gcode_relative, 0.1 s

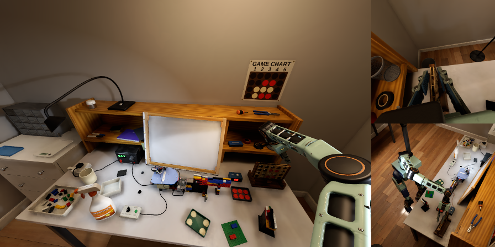R 744 -190 260, 26 -59 -76, -91 -41 1, 29. Base. Head 22 30. Camera 4 170 826, 80 32 -50, 38 -93 0

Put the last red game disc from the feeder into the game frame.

G91 G1 X-9.5 Y-1.5 Z6.2 A-0.2 B-0.2 C6.6 S40.6
